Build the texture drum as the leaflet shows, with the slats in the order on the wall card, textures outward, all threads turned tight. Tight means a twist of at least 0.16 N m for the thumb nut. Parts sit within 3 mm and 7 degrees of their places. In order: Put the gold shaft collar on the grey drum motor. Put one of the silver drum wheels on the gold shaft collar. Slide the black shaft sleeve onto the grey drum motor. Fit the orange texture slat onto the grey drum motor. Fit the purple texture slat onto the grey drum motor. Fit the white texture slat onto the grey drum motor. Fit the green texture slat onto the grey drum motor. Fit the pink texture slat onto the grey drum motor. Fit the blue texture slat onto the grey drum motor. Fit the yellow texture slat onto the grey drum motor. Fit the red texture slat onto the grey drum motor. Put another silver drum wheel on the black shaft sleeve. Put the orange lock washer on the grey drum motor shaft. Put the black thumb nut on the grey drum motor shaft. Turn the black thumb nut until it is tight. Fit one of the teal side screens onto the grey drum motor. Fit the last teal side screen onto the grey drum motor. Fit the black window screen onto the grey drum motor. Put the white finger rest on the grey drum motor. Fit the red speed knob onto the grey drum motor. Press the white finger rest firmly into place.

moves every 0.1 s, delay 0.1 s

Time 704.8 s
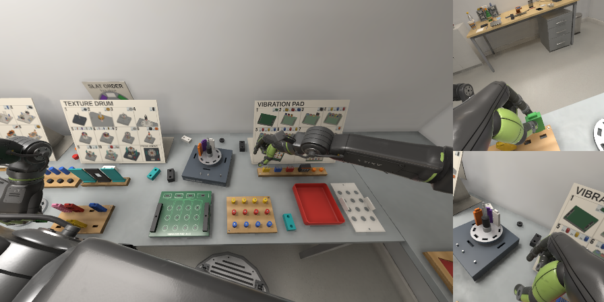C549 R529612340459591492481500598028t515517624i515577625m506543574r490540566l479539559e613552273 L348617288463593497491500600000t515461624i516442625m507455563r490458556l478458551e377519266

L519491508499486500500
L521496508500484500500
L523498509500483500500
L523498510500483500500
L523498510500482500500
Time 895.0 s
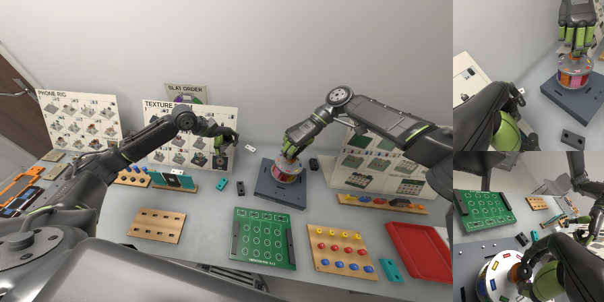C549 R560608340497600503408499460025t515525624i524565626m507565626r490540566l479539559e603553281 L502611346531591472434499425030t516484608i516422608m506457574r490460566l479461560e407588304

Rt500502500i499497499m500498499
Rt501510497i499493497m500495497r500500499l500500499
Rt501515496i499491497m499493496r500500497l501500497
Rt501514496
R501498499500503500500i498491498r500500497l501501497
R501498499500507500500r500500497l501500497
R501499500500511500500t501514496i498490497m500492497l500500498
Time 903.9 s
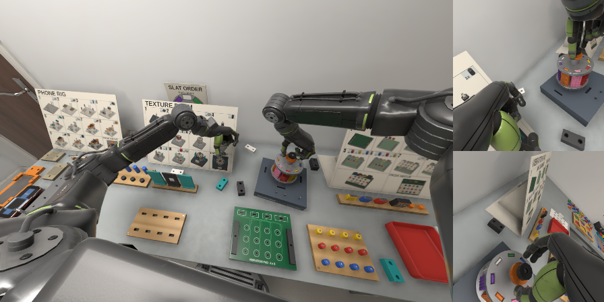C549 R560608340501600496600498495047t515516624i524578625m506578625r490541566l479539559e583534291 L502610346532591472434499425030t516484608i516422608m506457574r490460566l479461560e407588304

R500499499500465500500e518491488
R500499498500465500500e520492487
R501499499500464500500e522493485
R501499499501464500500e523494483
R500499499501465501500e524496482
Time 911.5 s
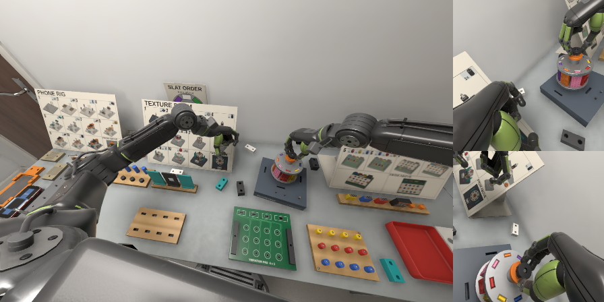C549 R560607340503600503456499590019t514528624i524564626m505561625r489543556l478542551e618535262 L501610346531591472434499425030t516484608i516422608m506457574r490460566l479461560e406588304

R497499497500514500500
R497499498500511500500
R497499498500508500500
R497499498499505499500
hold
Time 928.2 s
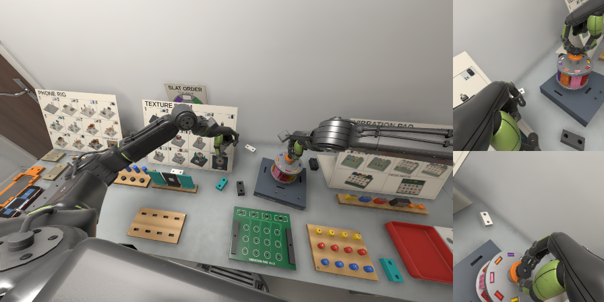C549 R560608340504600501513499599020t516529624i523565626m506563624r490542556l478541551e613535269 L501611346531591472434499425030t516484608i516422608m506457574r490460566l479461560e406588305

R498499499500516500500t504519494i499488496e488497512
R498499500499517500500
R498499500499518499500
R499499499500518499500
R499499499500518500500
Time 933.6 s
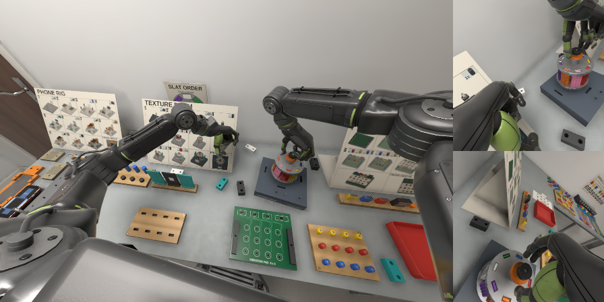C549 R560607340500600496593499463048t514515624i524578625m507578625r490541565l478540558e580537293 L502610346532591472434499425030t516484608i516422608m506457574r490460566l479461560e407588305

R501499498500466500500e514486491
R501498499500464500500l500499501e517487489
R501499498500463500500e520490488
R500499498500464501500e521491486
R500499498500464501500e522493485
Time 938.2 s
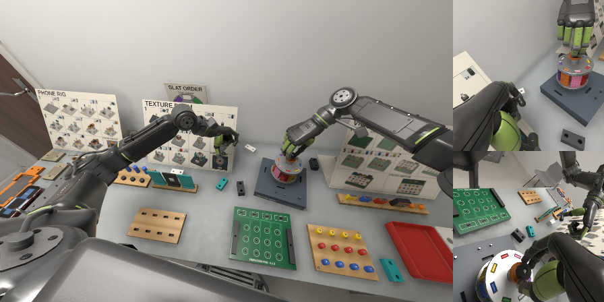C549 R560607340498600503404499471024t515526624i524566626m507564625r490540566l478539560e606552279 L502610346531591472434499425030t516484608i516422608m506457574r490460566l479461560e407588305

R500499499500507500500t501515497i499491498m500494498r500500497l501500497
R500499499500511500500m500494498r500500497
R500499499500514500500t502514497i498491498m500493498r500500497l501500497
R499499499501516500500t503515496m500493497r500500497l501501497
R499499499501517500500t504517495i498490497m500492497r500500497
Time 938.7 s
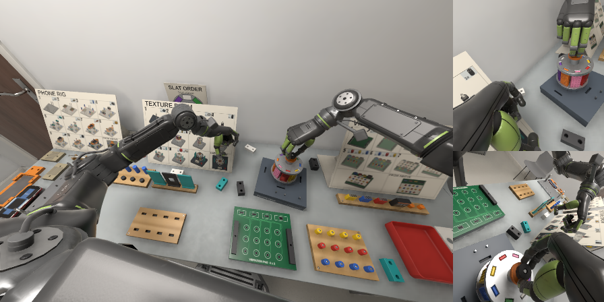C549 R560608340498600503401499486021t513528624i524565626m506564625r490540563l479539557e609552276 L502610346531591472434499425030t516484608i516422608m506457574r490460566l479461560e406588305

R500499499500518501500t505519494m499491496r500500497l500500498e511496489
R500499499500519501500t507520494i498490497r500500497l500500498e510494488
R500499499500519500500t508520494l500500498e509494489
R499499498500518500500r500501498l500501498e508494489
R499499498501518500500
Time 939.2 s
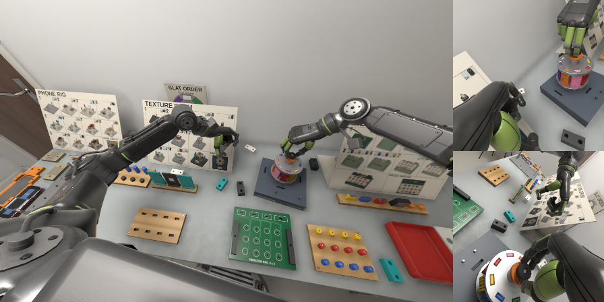C549 R560608340499600504402499520019t511529624i524564626m506562625r491540558l479540553e615550269 L501611346531591472434499425030t516484608i516422608m506457574r490460566l479461560e406588305

R500499498500518500500t511519494l500501499
R500499498500518500500i498490496r499501499l500501499
R500499498500519500500t513519494
R500499498500519499500
R500499498500519499500t515519494r500502499l500501500
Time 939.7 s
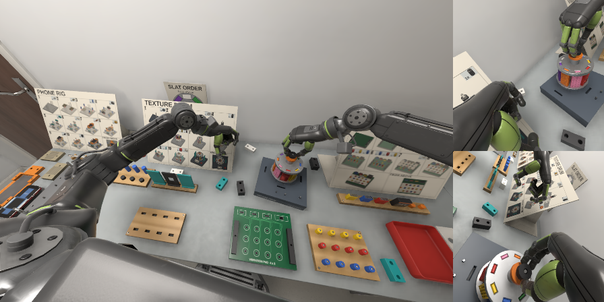C549 R560607340501600504414498551019t509529623i524563625m506563625r490541557l479541551e619545264 L502610346531591472434499425030t516484608i516422608m506457574r490460566l479461560e407588305

R500499498500519500500e500485497
R499499498500518500500t516519494i498489497e499484499
R499498498500517500500e498485500
R500498499500516500500
R500498499500513500500
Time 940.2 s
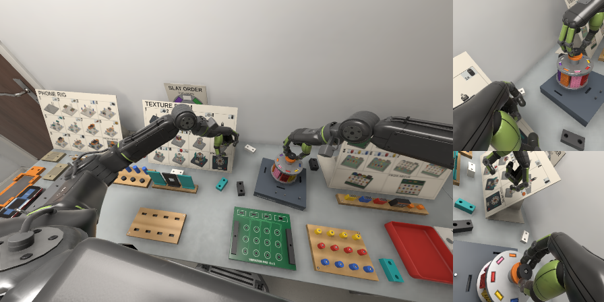C549 R560608340502600504435499576020t513528624i525563625m506564625r490543556l478542551e619539262 L501611346531591472434499425030t516484608i516422608m506457574r490460566l479461560e406588305

R500498499500510500500
R502498500500506500500t506519494i497491497m500488495
hold
hold
Rt504514496i498493498m499491497
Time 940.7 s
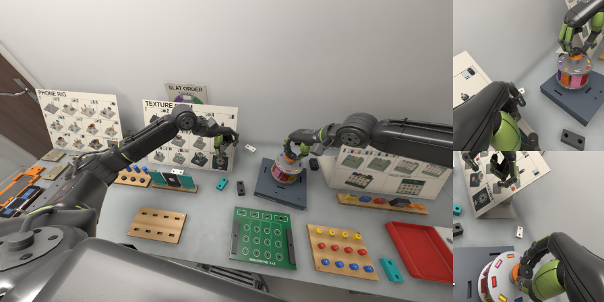C549 R560608340502600503447499584020t518528624i524562625m506565625r490543556l478542551e619537262 L502611346531591472434499425030t516484608i516422608m506457574r490460566l479461560e407588305

Rt501505499i499498499m500497499
Rt500499500i500501500m500501500
Rt500497500i500503500m500503500
Rt500495500i500504500m500505500
Rt498492500i500509500m500507500r500498504l501498502
Rt498495500i499509500m500505500r500499504l500499503
R499499499t498498500i499505500r500498507l501498505
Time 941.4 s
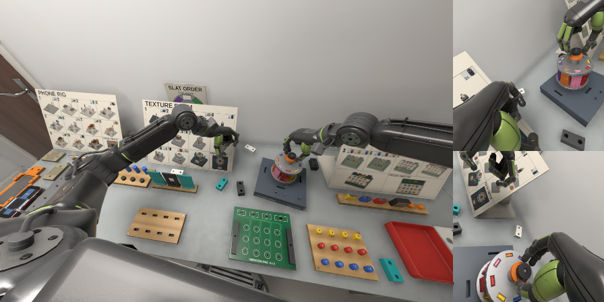C549 R560608340502600503447499585035t517521624i524571625m506572626r490542558l479541552e618536262 L502611346531591472434499425030t516484608i516422608m506457574r490460566l479461560e406588305

Rt498500500l500499503
R499500499500498500500i500499500r500500503l501498503
R499500499500495500500r500500502l500499503
R500499499500492500500r500500502
R500499499500489500500
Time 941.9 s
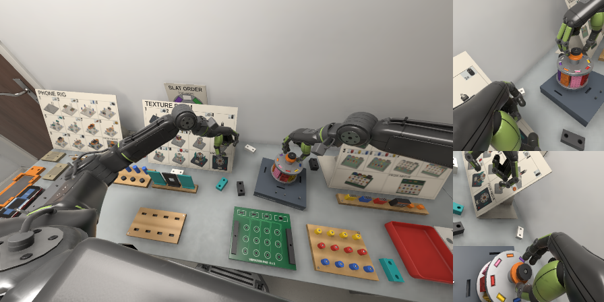C549 R560608340502600503443499582038t515520624i524573625m506573626r490541564l479539558e618537262 L502611346531591472434499425030t516484608i516422608m506457574r490460566l479461560e407588305

R500500499500488500500r500500501l500500501
R499499499501487500500r500500501
R499499498500487500500
R500499499500489500500
R500499499500491500500
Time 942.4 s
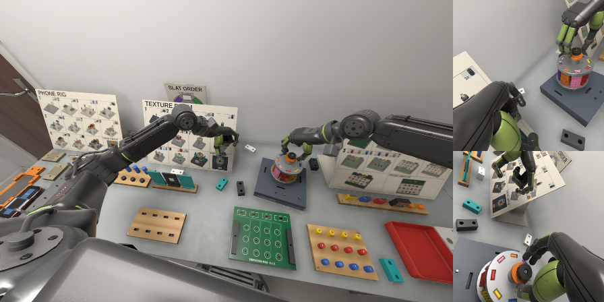C549 R560608340502600504426499567038t515520624i524573625m506573626r490540566l479539559e619541263 L502611346531591472434499425030t516484608i516422608m506457574r490460566l479461560e407588305

R499499499500493500500
R499499499
hold
hold
R501500499
R502501499e499498501
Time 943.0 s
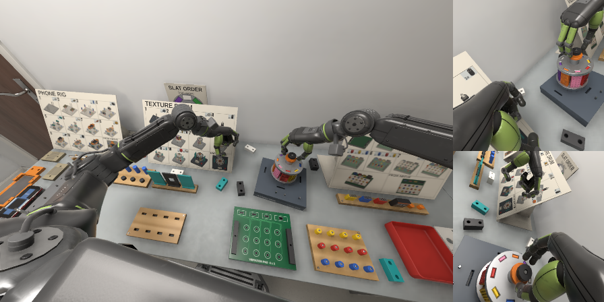C549 R560608340501600504420499560038t515520624i524573625m506573626r490540566l479539559e619544263 L502611346531591472434499425030t516484608i516422608m506457574r490460566l479461560e407588305

hold
hold
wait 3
Rt500505500i500495500m500494500
hold
Ri500495500m500494500
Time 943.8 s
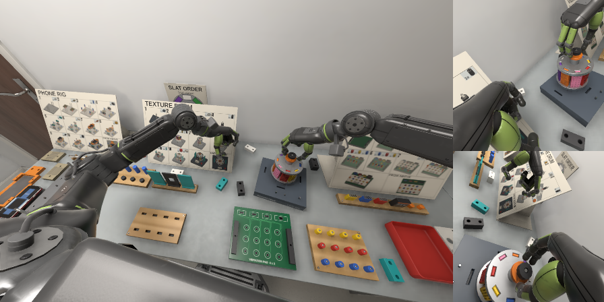C549 R560608340501600504420499561036t515521624i524572625m506572626r490540566l479539559e619543263 L502611346531591472434499425030t516484608i516422608m506457574r490460566l479461560e406588305

Rt500504500i500495500m500494500
Ri500495500m500494500
Rt500504500i500497500m500494500
Rt500505499i500496499m500497498
R500499498t501518495i499491497m500492496r500500498l500501499
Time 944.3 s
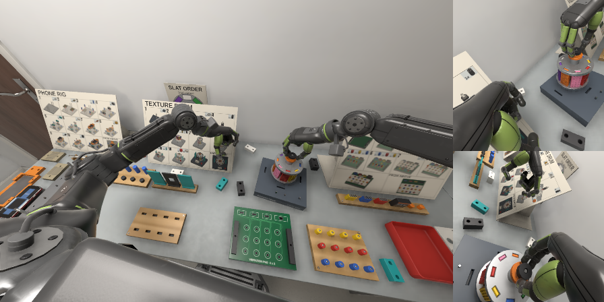C549 R560608340501600504420499561022t515527624i524565626m506564626r490540566l479539559e619543263 L502611346531591472434499425030t516484608i516422608m506457574r490460566l479461560e407588305

Rt503529489i498485495m499486493r500500497l501500497
Rt504532487i497484494m499484492l501501497
Rt504532487i497483494m499483492r500500497
Ri497482494r500500497l500500498
Rl500500498
Rr500500497l500500498
hold
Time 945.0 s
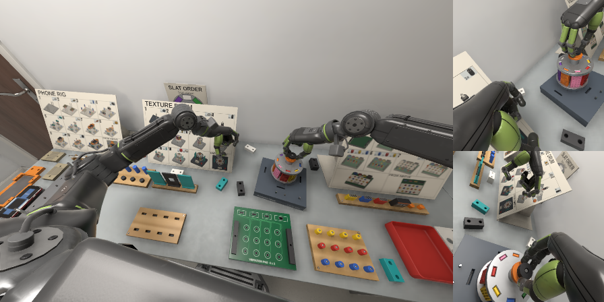C549 R560608340501600504420499560019t515529624i524564625m504563625r490540561l479540554e619543263 L502611346531591472434499425030t516484608i516422608m506457574r490460566l479461560e407588305

Rm501484493r500501497l500501498
hold
R500498499500502500500
R500499499500504500500r499501498l500501499
R500499499501506500500
R499498499501507500500
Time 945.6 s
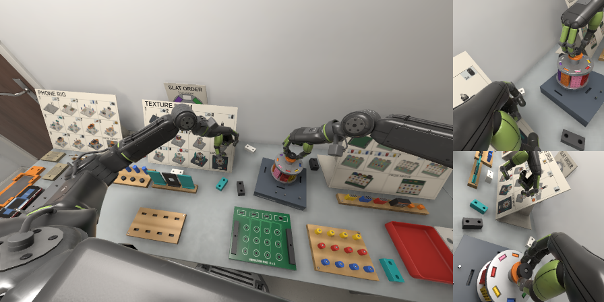C549 R560608340501600503422499563019t515529624i524564625m506563625r490541557l479541552e619542263 L501611346531591472434499425030t516484608i516422608m506457574r490460566l479461560e406588305

R500498499500508500500
R500499499500509500500
R500499499500510499500
R500498499500510499500
R501498500500509500500t509532487m499482492r500501499l500500499e497491501
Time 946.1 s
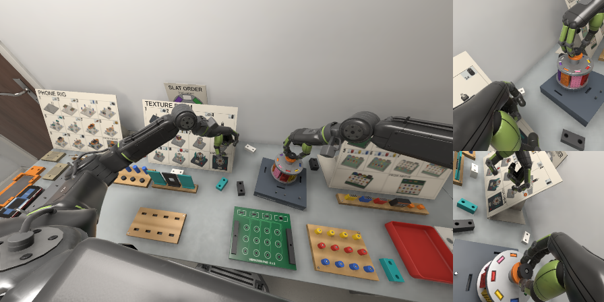C549 R560608340502600504433499574019t511529624i525563625m506564626r490542556l478541551e619539263 L502611346531591472434499425030t516484608i516422608m506457574r490460566l479461560e407588305

R501498500500509500500e497491501
R501498500500509500500t512532486e497493501
R501498499500508500500e498494501
R500498499500506500500
R500498499500505500500
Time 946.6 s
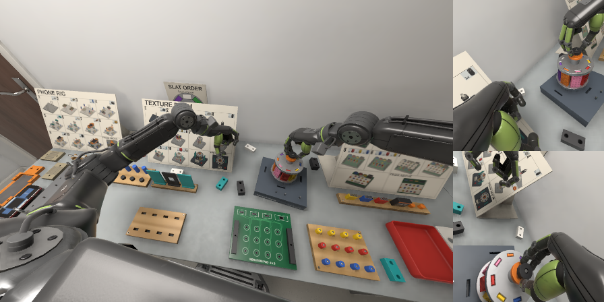C549 R560607340502600503445499584018t511530624i525563625m504562625r490543555l478541550e618535263 L502610346531591472434499425030t516484608i516422608m506457574r490460566l479461560e407588305

hold
Rt513532486i496482493m501485492
hold
hold
Rt514532487
hold
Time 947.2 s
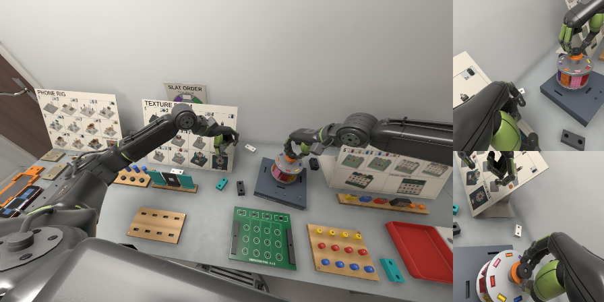C549 R560608340502600503448498586018t511530624i525563625m506562625r490543555l478541550e618534262 L501610346531591472434499425030t516484608i516422608m506457574r490460566l479461560e406588305

R499498498500502499500
R499498498500505499500t515533486
R499499498500507500500
R499499498500508500500
R499498498500509500500
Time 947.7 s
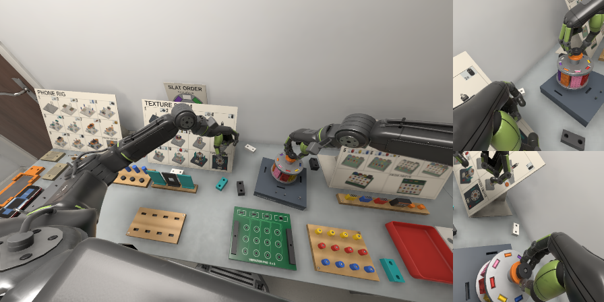C549 R561608340503600503454499589018t511529624i525563625m506562625r490543555l478541550e617534263 L501610346531591472434499425030t516484608i516422608m506457574r490460566l479461560e406588305

R499498498500509500500t517533485i495481492
R499498498500510500500
R499498498500510500500e496496504
R499498498500510500500t520533485
R500498498500509499500
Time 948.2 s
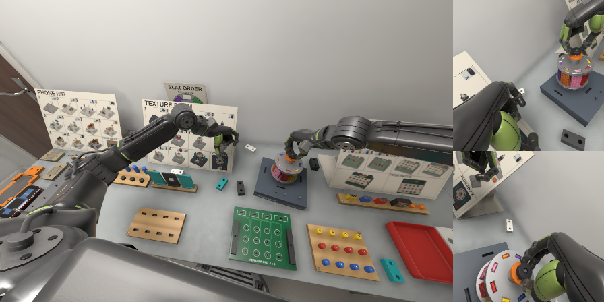C549 R561608340503600503468498595018t509530623i524564625m507562625r490543555l478541550e617533263 L501610346531591472434499425030t516484608i516422608m506457574r490460566l479461560e406588304

R497498497500507500500m499489495
R495498497500505500500
R494498497499503500500i497478491m500493497
hold
Ri498476491m500497499
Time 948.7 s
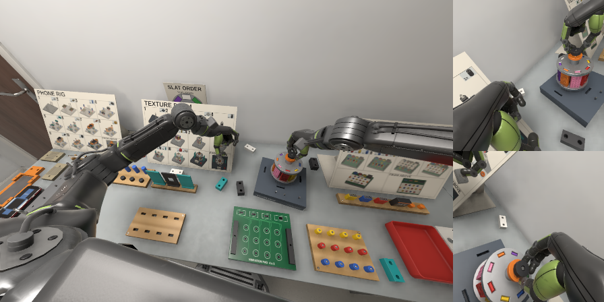C549 R562608340504600502478499598012t515532623i522566625m506553621r490543555l478541550e616533264 L501610346531591472434499425030t516484608i516422608m506457574r490460566l479461560e406588305

R492498497
Rm500501501
Rt513528487i496477491m500496497
hold
hold
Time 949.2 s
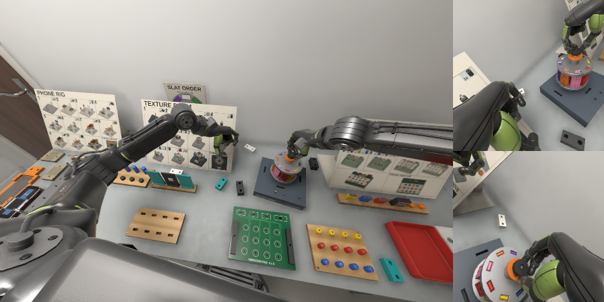C549 R562608340504600502479499598010t516532623i522566626m506550620r490543555l478541550e615533264 L501610346531591472434499425030t516484608i516422608m506457574r490460566l479461560e405588305

Rm500499500
hold
hold
hold
hold
Rt513528487i500478492
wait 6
Rt512528487
hold
R490498497500499501500
hold
hold
hold
Rt511527488i498477491
hold
hold
hold
hold
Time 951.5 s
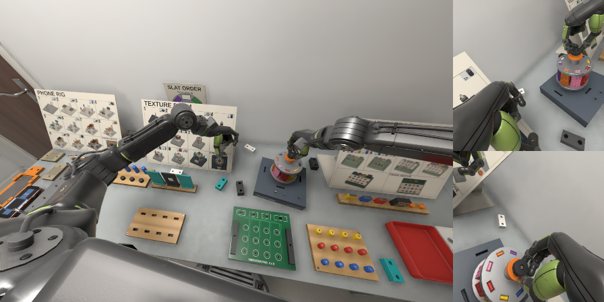C549 R562608340504600502479499598010t516533623i523566625m506549620r490543555l478541550e615533264 L501610346531591472434499425030t516484608i516422608m506457574r490460566l479461560e405588304

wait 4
Rt506516495i498487496
Rt501501500i500499500
Rt500498500i500502500m500502500
Rt501497500i501504500m500504501
Rt502492500i500508500m501516503r500499502l500499501
Rt502486500i500514499m501527504r500499504l501498505
Rt501488501i500508500m501532505r500498507l501499504
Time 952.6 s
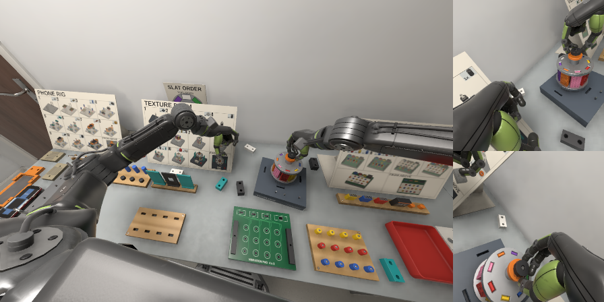C549 R562608340504600502479499598018t515528623i523571626m506551619r490542556l478541551e615533264 L501610346531591472434499425030t516484608i516422608m506457574r490460566l479461560e406588305

Rt500494501i501501500m500527503l501498504
Rm500506502r500500502l500499504
Rt499501500i500497500m500495501r500500502l500500504
R502500499500501500500r500500502
R501499498500504500500m500495500r500499503
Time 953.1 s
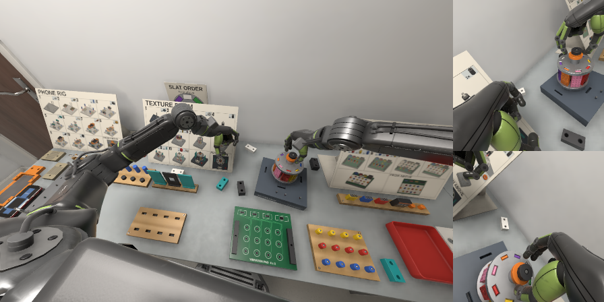C549 R561608340504600502478499598047t515517624i524577626m506581625r490541563l478539558e616533265 L502610346531591472434499425030t516484608i516422608m506457574r490460566l479461560e407588305

R499498498500506500500m500498500r500500502l501500501
R498499499500509500500
R499499499500511500500r500500501
R500499499500512500500
R500498499500512500500
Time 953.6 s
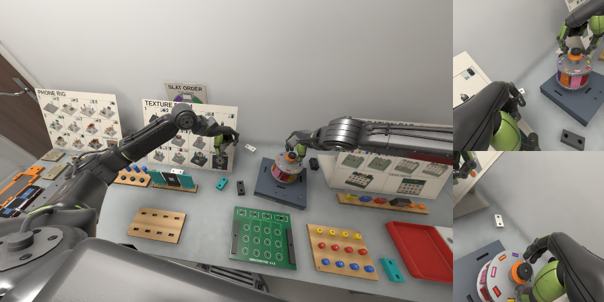C549 R560608340504600501491499600044t515517624i524576626m506576625r490540566l479539560e615533266 L502610346531591472434499425030t516484608i516422608m506457574r490460566l479461560e407588305

R499499499500511500500
R499499499500510499500
R500499499500508499500
R500499499500505500500
hold
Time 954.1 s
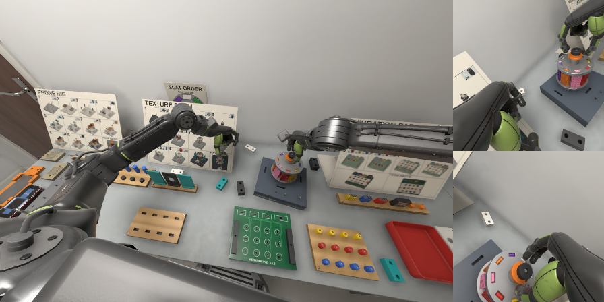C549 R560607340504600500511499599044t515517624i524576626m506576625r490540566l479539560e612533269 L502610346531591472434499425030t516484608i516422608m506457574r490460566l479461560e407588305

hold
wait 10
Rt500502500i500497500m500498500
Rt500505500i500494500m500495500
Rm500495500
Rt500504500i500494500m500495500
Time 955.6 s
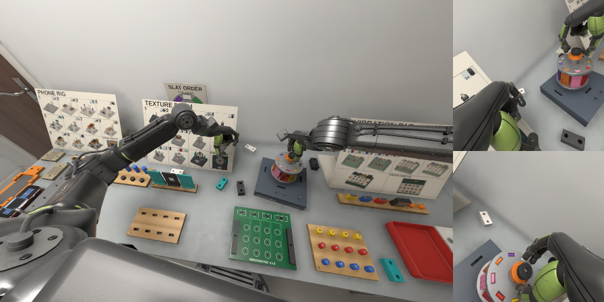C549 R560607340504600500513499599039t515519624i524573626m506574625r490540566l479539560e612533270 L502610346531591472434499425030t516484608i516422608m506457574r490460566l479461560e407588305

Rt500504500i500494500m500495500
Rt500504500i500494500m500495500
Rt500504500i500494500m500495500
Rt500504500i500499499m500495500
Rt500504500m500495500
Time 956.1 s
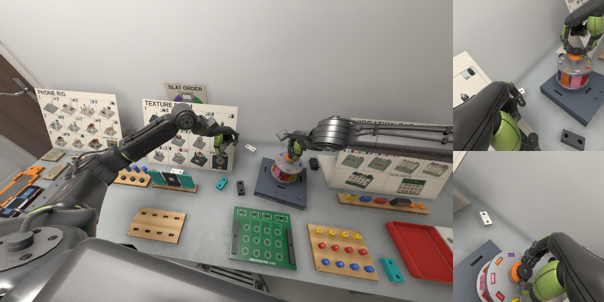C549 R560607340504600500513499599025t515525624i524566626m506566625r490540566l479539560e612533269 L502610346531591472434499425030t516484608i516422608m506457574r490460566l479461560e407588305

Rt500503499i500495499m500498499
Rt502520494i498486497m499491496r500501498l500500498
Rt503531488i497480494m499485493r500500497
Rt504533486i497480493m499484492r500500497l501500497
R500499499t504533486r500500497
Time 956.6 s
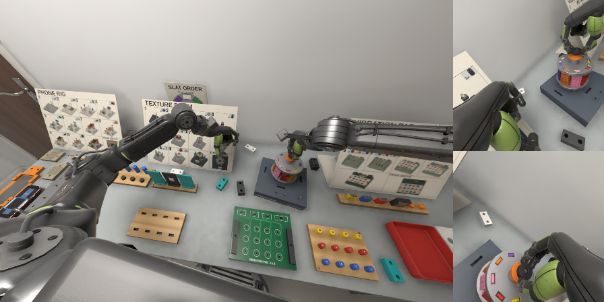C549 R560607340504600500513499599020t515528624i524564626m506563625r490540564l479539558e612533269 L502610346531591472434499425030t516484608i516422608m506457574r490460566l479461560e407588305

Rt504535485i496479492m499483492r500500497l501500498
R500499499r500500497l500500498
Rt505536484i496478492m500482492r500500497l500500498
Rt506537483i497477491m501482491l500500498
R501499499500501500500t506538482r500501497l500501498
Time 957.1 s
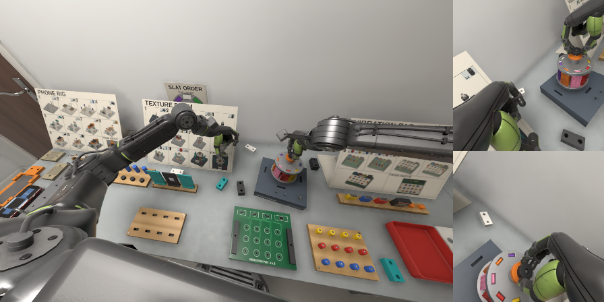C549 R560608340504600500513499599019t514529624i524563626m505563625r490540560l479539555e612533270 L502610346531591472434499425030t516484608i516422608m506457574r490460566l479461560e407588305

R499499498500502500500t505542479i494477490m499480490l500501498e497497503
R498499498500504500500t505542478i492477490e495497505
R498499499500506500500m497479489r500501499l500501499
R500499498500507500500i497475489l500501499
R499499498501508500500
